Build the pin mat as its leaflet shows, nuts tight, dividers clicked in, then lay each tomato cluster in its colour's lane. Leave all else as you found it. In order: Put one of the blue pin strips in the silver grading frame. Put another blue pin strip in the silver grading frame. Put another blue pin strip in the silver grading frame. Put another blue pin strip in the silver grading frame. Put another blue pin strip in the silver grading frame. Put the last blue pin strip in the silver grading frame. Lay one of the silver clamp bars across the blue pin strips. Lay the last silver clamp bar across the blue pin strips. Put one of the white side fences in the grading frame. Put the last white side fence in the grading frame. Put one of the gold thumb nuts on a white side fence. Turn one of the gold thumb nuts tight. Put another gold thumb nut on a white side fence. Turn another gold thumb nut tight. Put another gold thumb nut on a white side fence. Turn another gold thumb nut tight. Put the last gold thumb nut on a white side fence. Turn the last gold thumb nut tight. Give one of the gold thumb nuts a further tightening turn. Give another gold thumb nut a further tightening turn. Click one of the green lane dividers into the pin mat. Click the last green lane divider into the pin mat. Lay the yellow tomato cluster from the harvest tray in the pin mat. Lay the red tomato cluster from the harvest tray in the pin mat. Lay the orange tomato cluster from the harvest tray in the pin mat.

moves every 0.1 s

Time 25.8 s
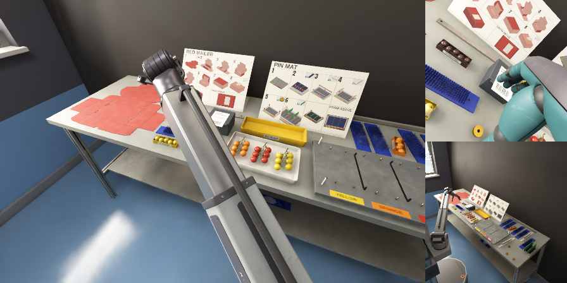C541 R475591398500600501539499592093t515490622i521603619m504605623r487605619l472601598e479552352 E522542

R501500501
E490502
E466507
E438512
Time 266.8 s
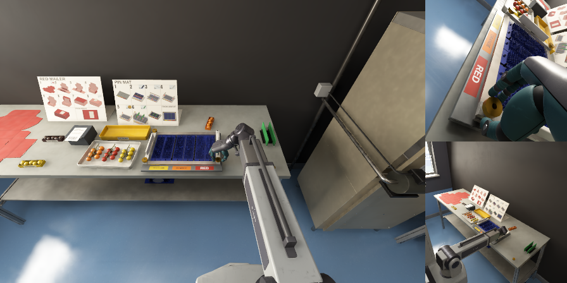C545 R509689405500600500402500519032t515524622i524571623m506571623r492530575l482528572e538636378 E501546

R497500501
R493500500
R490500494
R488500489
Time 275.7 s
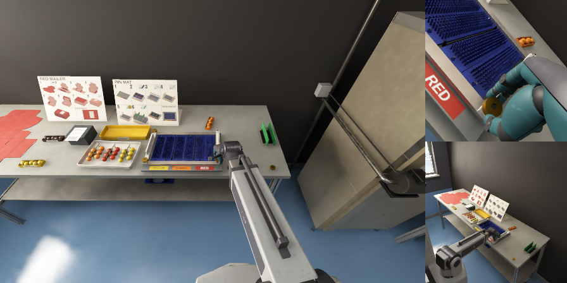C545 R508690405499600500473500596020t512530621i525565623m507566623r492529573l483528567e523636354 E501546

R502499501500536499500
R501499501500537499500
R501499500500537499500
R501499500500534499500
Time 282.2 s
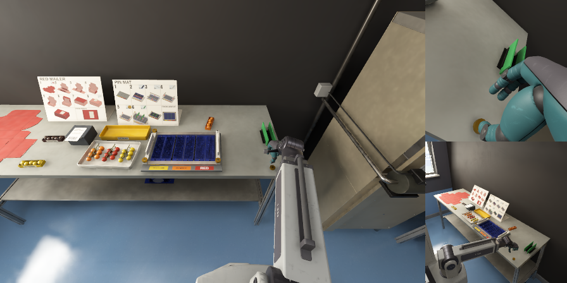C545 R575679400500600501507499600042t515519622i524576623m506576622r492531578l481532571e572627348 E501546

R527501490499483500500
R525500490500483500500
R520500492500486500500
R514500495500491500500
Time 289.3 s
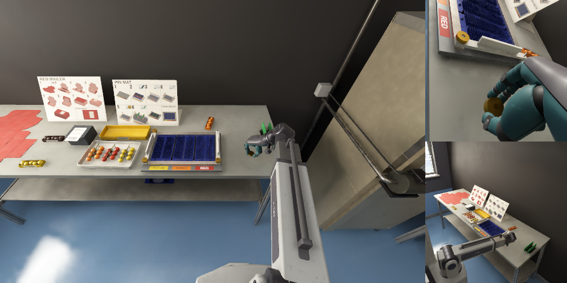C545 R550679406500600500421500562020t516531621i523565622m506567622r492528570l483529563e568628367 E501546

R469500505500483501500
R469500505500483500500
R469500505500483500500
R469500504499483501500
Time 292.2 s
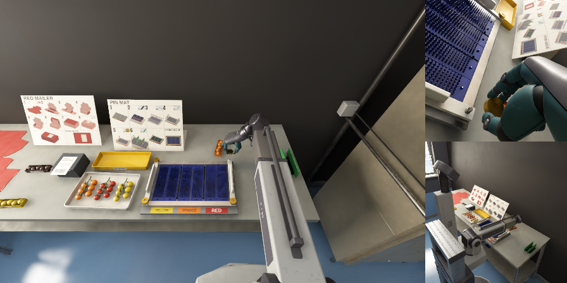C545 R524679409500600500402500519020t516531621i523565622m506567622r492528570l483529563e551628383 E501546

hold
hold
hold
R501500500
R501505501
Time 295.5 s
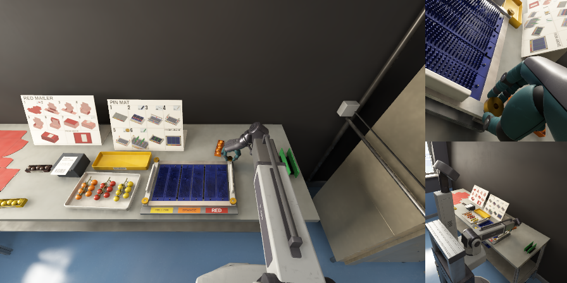C545 R524688404499600500402499519020t516531621i523565622m506567622r492528570l483529563e551635378 E501546

R501503500
hold
hold
hold
R501501500
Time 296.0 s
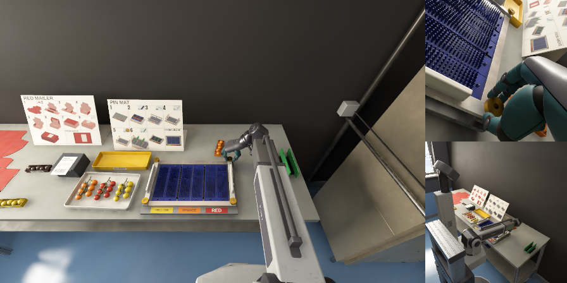C545 R524688404499600500402499519020t516531621i523565622m506567622r492528570l483529563e551636378 E501546

R501503500
R500503500
R500502500500503500500
R501501500500520499500
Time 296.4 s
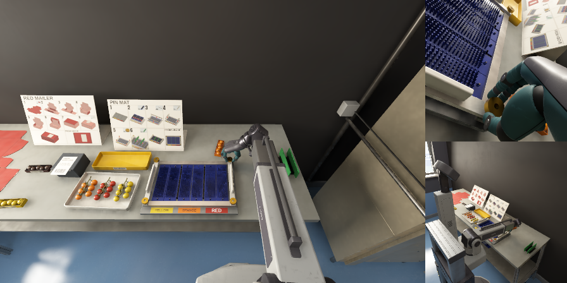C545 R524690404499600500403499525020t515531620i523565622m506568622r492528570l483529563e551637378 E501546

R500501500500538499500
R500501499500547500500
R500501499500549500500
R500501500500548499500
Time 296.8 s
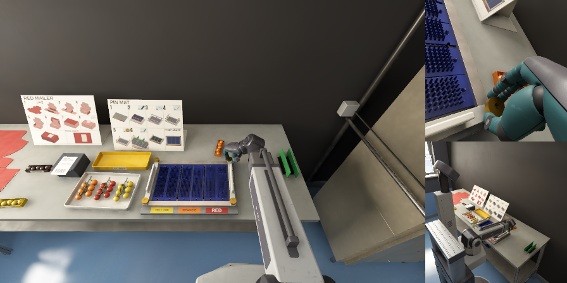C545 R524690404499600499441500581020t514532620i523565622m506568622r492528570l483529563e545636361 E501546

R500501500500548499500
R500501500500548499500
R500500500501545499500
R500500501501528499500
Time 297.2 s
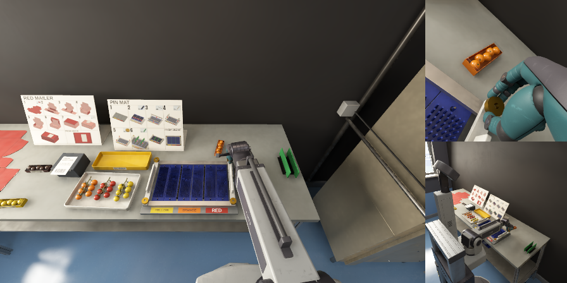C545 R523689404499600500504500600020t515532620i523566622m506569622r492528570l483529563e531636352 E501546

R501500500501510499500
hold
hold
R501501500499500500500t502516494i499491498m500491497r500500498l500500502
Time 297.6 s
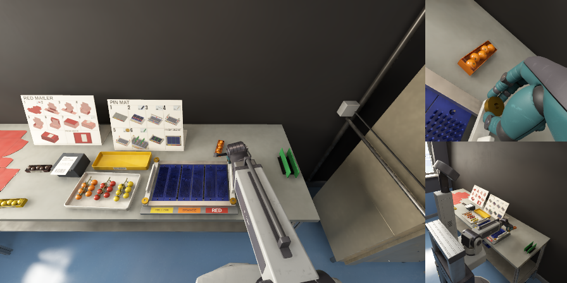C545 R523689404500600501508499600020t515532620i523566622m506569622r492528570l483529563e529636351 E501546

R501501500499501500500t501505498i500497499m500497499r500500499l500500501
Rt500499500i500501500m500501500r499500500l501500500
R501500500500497500500r500500501l501500499
R502500501499480500500t500499500i499501500r500500501
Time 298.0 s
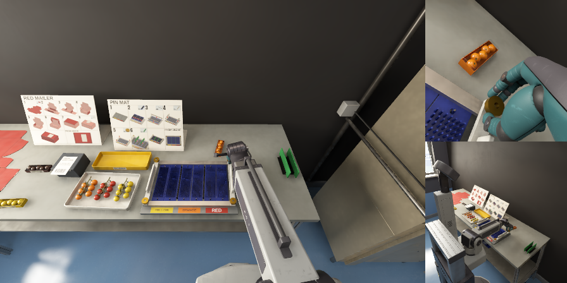C545 R523689404500600500502500600023t515531620i524568623m506571622r492528570l482529563e529636352 E501546

R503499503499463500500t500499500m500501500r500500499
R503498503500455501500t500497500i500502500m500502500r500500499
R503498502501452501500
R502499502501451501500m500500499
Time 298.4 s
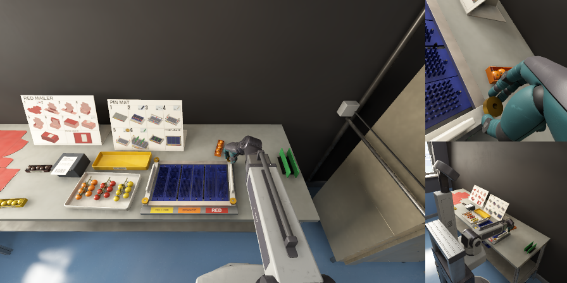C545 R524689405501600500439500579028t515528621i523570623m506572622r493528570l483529563e542635359 E501546

R501499502500451501500m500499500r500500501l500501501
R501499502499451501500t499497500r499501503l500502504
R501500502499454502500t499497501
R501500502499470502500r499501502
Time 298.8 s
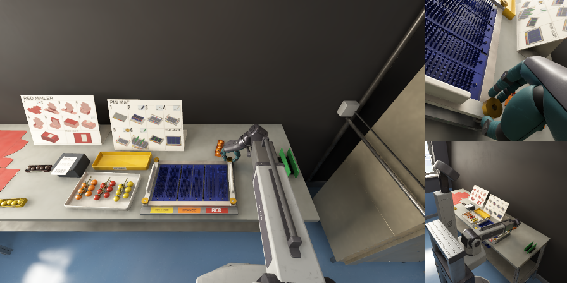C545 R524689405500600501403500523031t515525621i523570623m506571622r492529573l482530566e550636376 E501546

Rr500501503l500501503
Ri500501500r500501503
R501500500500500500500t500499500
Rr499501502l501501502
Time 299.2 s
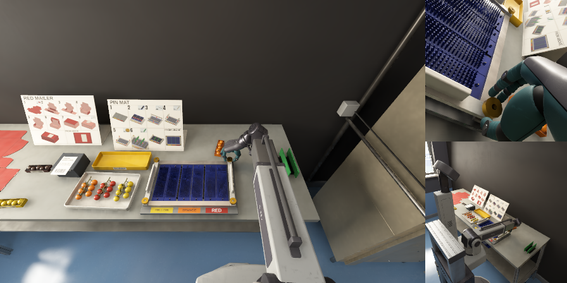C545 R524689405500600500402500519032t515524622i524571623m506571622r492530576l482531568e551636379 E501546

Rl502498501
R500500501
Rl502498501
Rl501499503
hold
hold
Rr500500499
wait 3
R498500501
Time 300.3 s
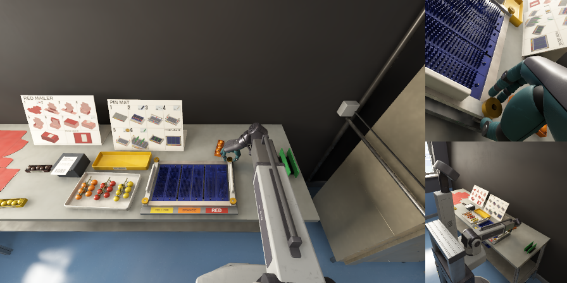C545 R524689405500600500402500519033t515524622i524571623m506571622r491532579l483528571e550636379 E501546

R494500500
R490500494
R487500489
R483500493
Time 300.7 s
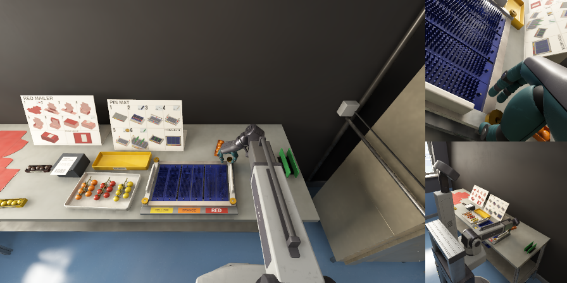C545 R519689402500600500402500519039t514518622i524571623m506571622r491532579l483528571e547636376 E501546

R480500501
R484500511
R491500519
R502501522
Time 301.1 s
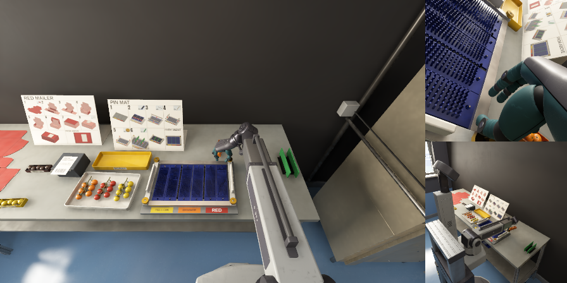C545 R513689407500600500402500519030t521526621i524571623m506571622r491532579l483528571e542636380 E501546

R512502519
R520502511
R523502501t496492502
R519502490
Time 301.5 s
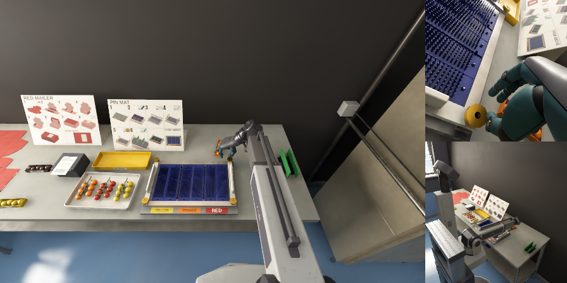C545 R520689409500600500402500519025t511532619i524571623m506571622r491532579l483528571e547636383 E501546

R511501482
R500501479
R490500482
R483500491
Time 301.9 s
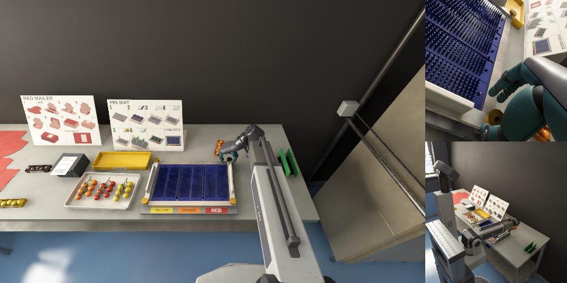C545 R519689402500600500402500519039t513517623i524571623m506571622r491532579l483528571e547636376 E501546

R480500500
R484501511
R491501519
R502500521
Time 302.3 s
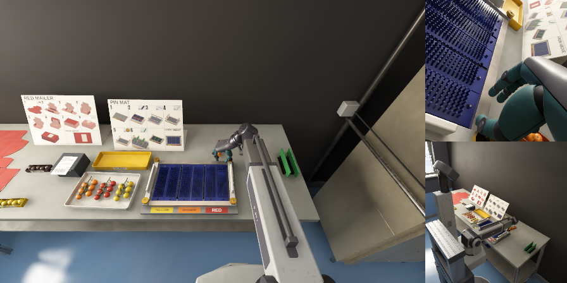C545 R513689407500600500402500519030t522526621i524571623m506571622r491532579l483528571e542636380 E501546

R512501519
R519502511
R522502501
R519502490
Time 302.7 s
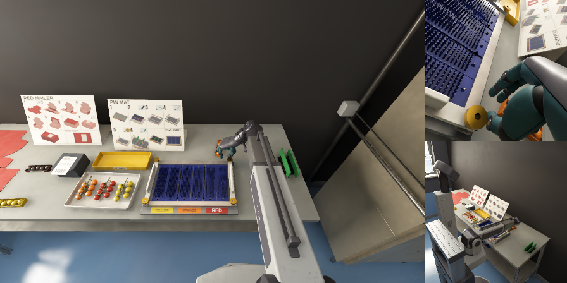C545 R520689409500600500402500519022t511534619i524571623m506571622r491532579l483528571e547636383 E501546

R512502482
R501501479
R491500482
R483500491
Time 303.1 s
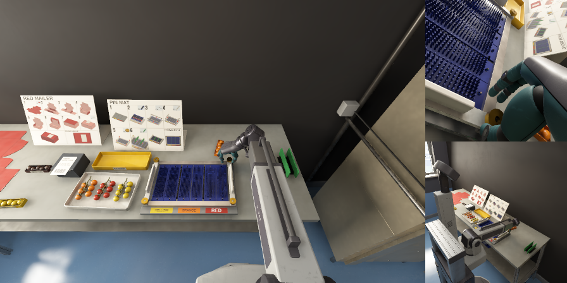C545 R519690402500600500402500519039t513517622i524571623m506571622r491532579l483528571e547637376 E501546

R479500500
R483500511
R491501519
R502501521
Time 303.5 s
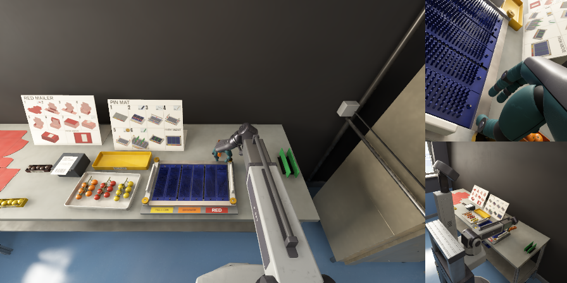C545 R513690406500600500402500519032t522524622i524571623m506571622r491532579l483528571e542637380 E501546

R512501519
R520501511
R523502501
R519502490
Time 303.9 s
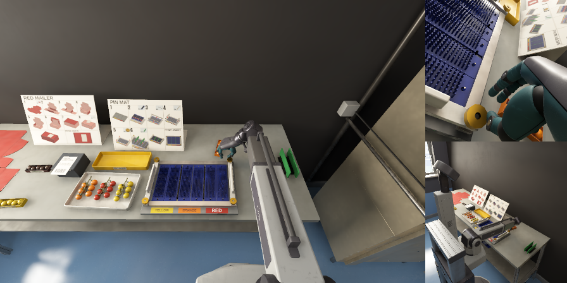C545 R519689410500600500402500519022t512534619i524571623m506571622r491532579l483528571e547637383 E501546

R512502482
R500501479
R490500482
R483500491
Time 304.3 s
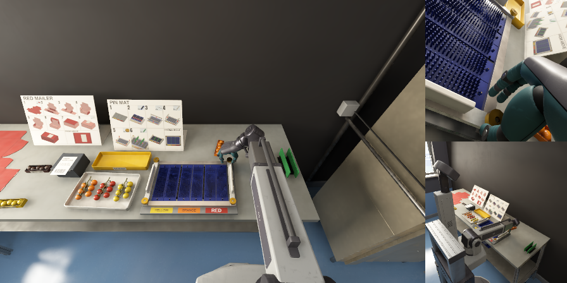C545 R519690402500600500402500519039t513517622i524571623m506571622r491532579l483528571e547637376 E501546

R480500501
R484500511
R491500519
R502501521
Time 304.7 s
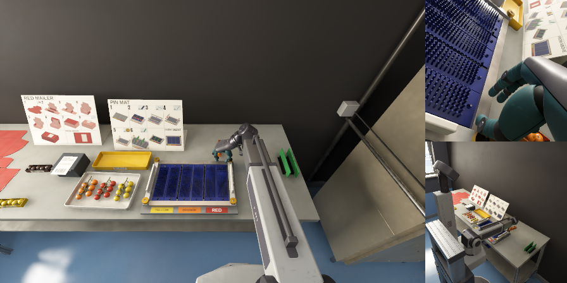C545 R513690406500600500402500519032t522524622i524571623m506571622r491532579l483528571e542637380 E501546

R512502519
R519502511
R522502501
R519501490
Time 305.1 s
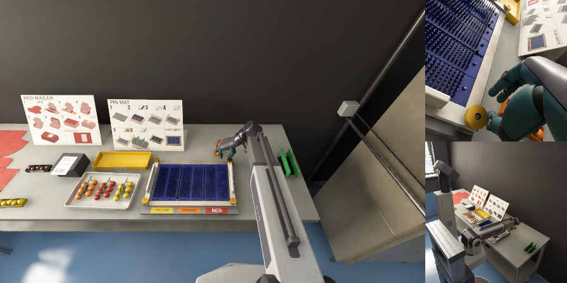C545 R520690409500600500402500519022t511534619i524571623m506571622r491532579l483528571e547637383 E501546

R514501483
R510501486
R508500493
R505500498
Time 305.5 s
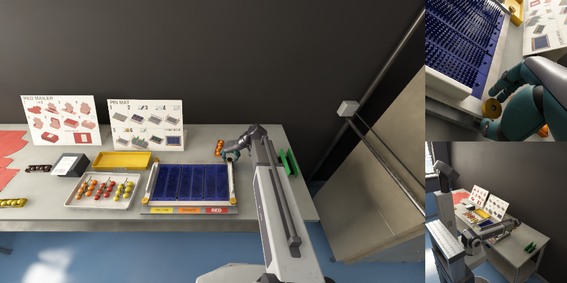C545 R524690405500600500402500519033t514523622i524571623m506571622r491532579l483528571e550637379 E501546

hold
hold
Rt500502500r500500499l499505500
Rt500505500i500497500m500496500
hold
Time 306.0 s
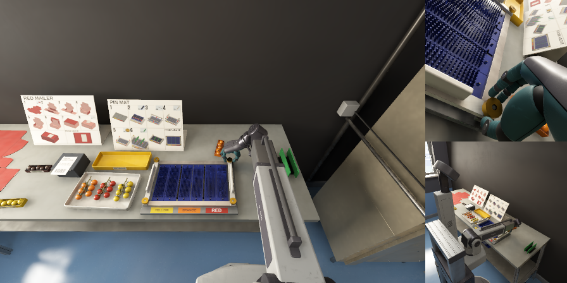C545 R524690405500600500402500519028t515526622i523570623m506569622r491532578l481532571e550637379 E501546

Rt500504500m500496500
Rt500501500i500497500m500496500l501500500
Rt500499500m500496500
Ri500497500m500501500
Ri500497500
Rt501506499i500499500m500497499
Rt502516495i499494498m500491497r500499496l501500497
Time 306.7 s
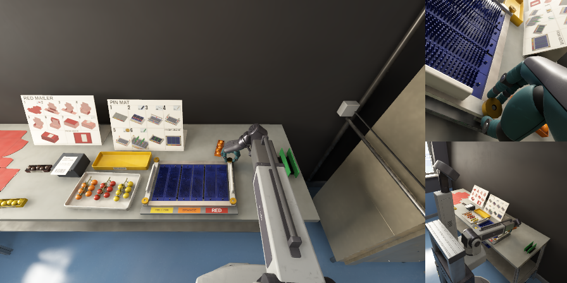C545 R524690405500600500402500519026t515526622i524566623m506568623r491532578l482532570e550637379 E501546

Rt502519494i499492498m500489497l502499496
Rt502521492i499490497m500488496r500499496
Rt503524490i498488497m500487495r500499496l502500496
Rt503526489i498487496m499486494r500499496l501499496
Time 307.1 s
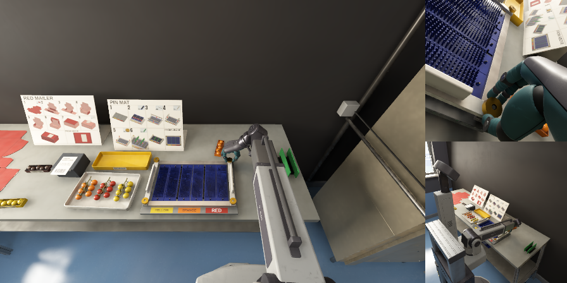C545 R524690405500600500402500519021t515529621i524565622m506565623r491530574l483531565e550637379 E501546

Ri498488497r500499496l501499496
Rt503525490r500499496l502498502
hold
Rm500487495l502499504
Rl502500505
hold
Rl502501505
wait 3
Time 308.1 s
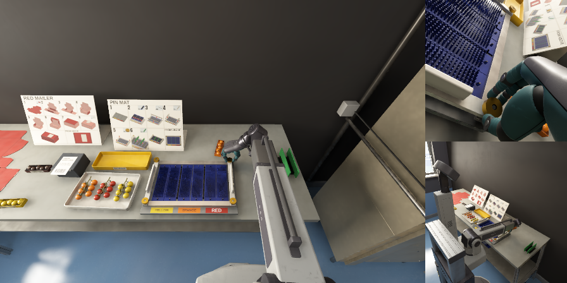C545 R524690405500600500402500519021t514529621i524565622m505565622r492530573l484528567e550637379 E501546

hold
R501500501500515500500
R501500501500530500500
R500500500500535500500
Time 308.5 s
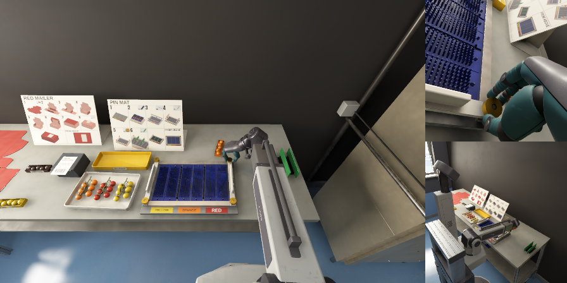C545 R524690405500600500411500546020t513530621i524565622m505565622r492530573l484528567e550637373 E501546

R500500500500536500500
R501500500500536500500
R501500500500536499500
R501500501500537499500
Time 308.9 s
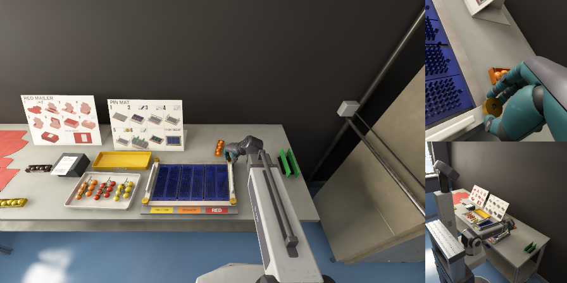C545 R524690405499600500448500586020t512530621i524565622m506565623r492530573l484528567e543637360 E501546

R501500501500536499500
R501500500500536499500
R501500500500536499500
R501499501500536499500
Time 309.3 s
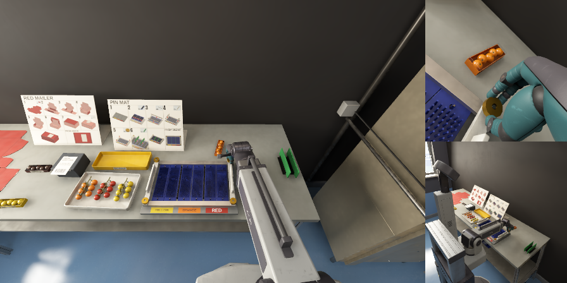C545 R524690405499600500500500600020t510530621i524565622m506566623r492530573l484528567e533636353 E501546

R501499501500537499500
R501500500500537499500
R501499500500534499500
R502499500500521499500
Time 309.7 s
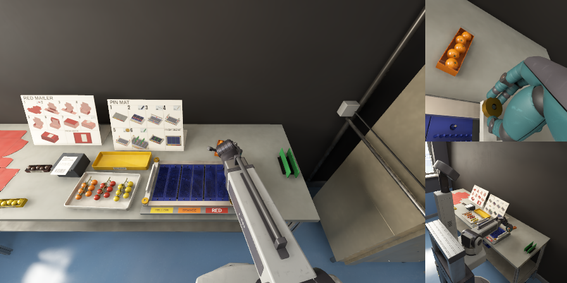C545 R524690405499600500545500589019t507531621i524564622m506566623r492530573l484528567e521636354 E501546

R502499500500508500500
hold
Rl500500505
R501499500499503499500
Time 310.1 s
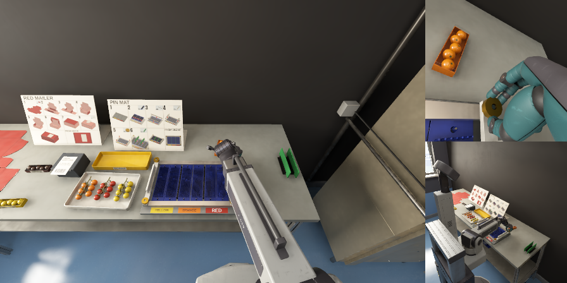C545 R524690405499600501550500586019t507531620i524564622m506566623r492530573l483528567e519637355 E501546

R501499500499516500500
R501500500499530500500
R501500501499536500500m500488495l502501501
R501499501499535500500t513522492m500490496
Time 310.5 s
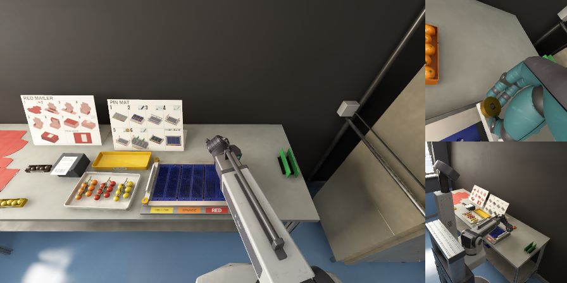C545 R524690405499600500582500557016t505532620i524565622m505562622r492529570l482528571e512637361 E501546

R499499501500522500500
hold
hold
R499499502499500500500
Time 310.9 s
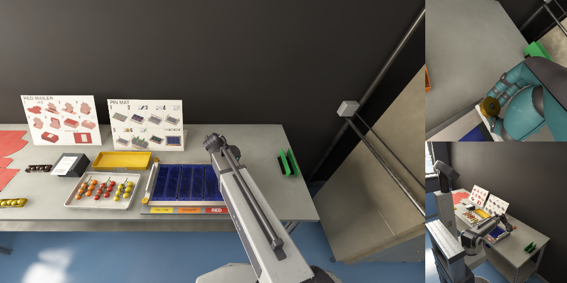C545 R524690405500600501589500546016t505533620i524565622m506563622r492529570l482528571e509637365 E501546

hold
R499499502499502500500
R499499502499512501500
R499500502500524501500
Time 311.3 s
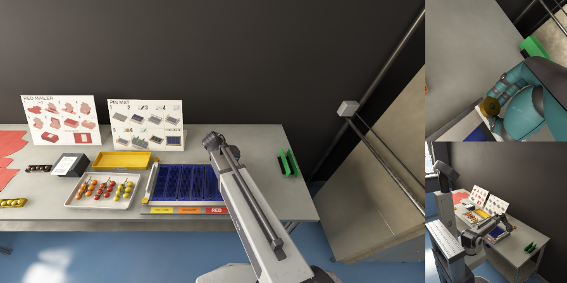C545 R524690405499600500594500534016t505533620i524565622m506563622r492529570l482528571e508637367 E501546

R499500502500529500500
R499499503499528500500
R500499503499517500500
Rt515518493m500494497
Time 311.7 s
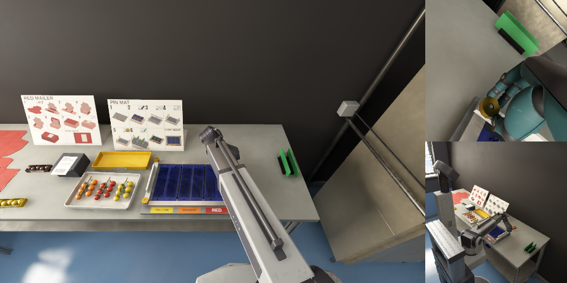C545 R524690404500600500600500503012t504536619i524565622m505560621r492529570l482528571e504637376 E501546

R499500503500501501500m500495498
Rt515517494
Rt515516494i498488497m500496499
Rt512512496i498491498m500497499
Rt504504499i499497499m500499499l501500500
R500499504t500499500i500500499m500500499l500500501
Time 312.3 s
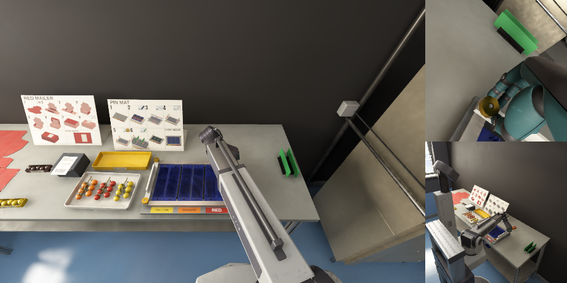C545 R524690404500600501600500502013t503536619i524566623m505561621r492529570l482527571e504637376 E501546

R500499504i500501500m500501500l501500500
R500499503499501501500t501499500l501500500
Ri500501500m500501500l501500500
R500500503500500500500t502498500i500503500m500502500
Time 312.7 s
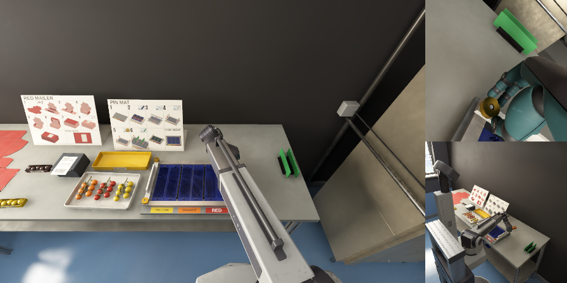C545 R524690405500600500600500501017t502533619i524568622m505563622r492529569l481527571e504637377 E501546

Rt506492501i500506500m500506500r500501503l500501500
Rt510490502m501508501l501503502
Rt513491502m501508501r500502505l501503500
Rt509496502i500500501m501503501r500501503
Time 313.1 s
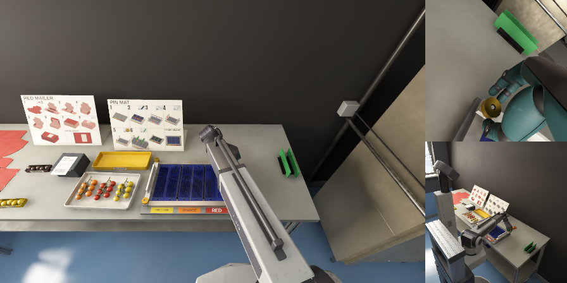C545 R524690405500600500600500501034t514523621i524573623m506572622r492531573l481530572e504637377 E501546

R501498500t504499501i500500501r499501506l501503498
R501487500t500502500i500501500m500500501r499500504
R499476500500498500500i500498500m500499500
R493476500500492500500t499501500
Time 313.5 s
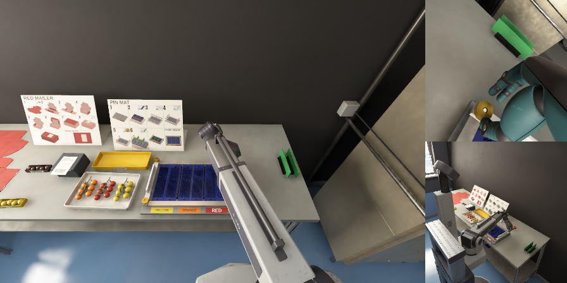C545 R523683405500600500600500504033t515524622i524573623m506571623r491531578l481532570e504632377 E501546

R486482501500486500500i500498500
R483490501500483500500
R483496501500482501500
R483499500500481501500
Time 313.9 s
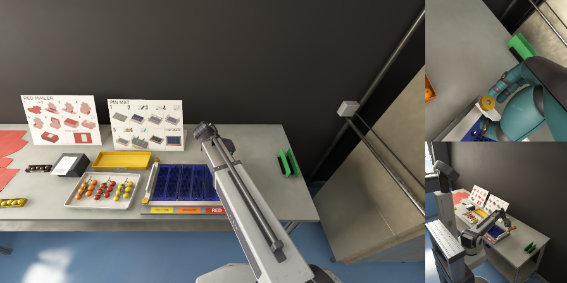C545 R515679405500600500595500530032t515524622i524571623m506571623r491531578l481532570e500628371 E501546

R483499500500481500500
R483500501500482500500
R483500501500482501500
R483500500500482501500
